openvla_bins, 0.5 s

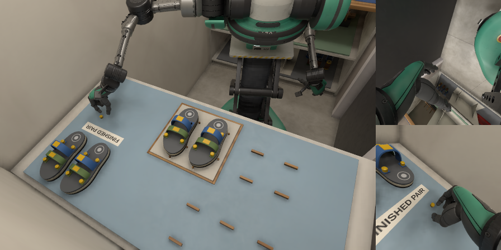R -353 -58 959, 3 69 72, -96 -19 22, 12, tips 15 28 124, 15 66 125, 7 43 74, -10 40 66, -21 39 60. L 639 -205 1223, 2 -29 96, -78 -60 -17, 96, tips 15 12 123, 21 -106 124, 4 -106 125, -13 -107 122, -28 -104 102. Base. Camera 1596, -10 -57 -81

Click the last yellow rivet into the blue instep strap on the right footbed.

115 131 130 129 128 128 33 128 128 128 128 128 128 128 128 128 128 128 128 128 128 128 128 128 128 128 128 128 255 128 128 128 128 128 128 128 128 128 128 128 128 128 128 128 128 128 128
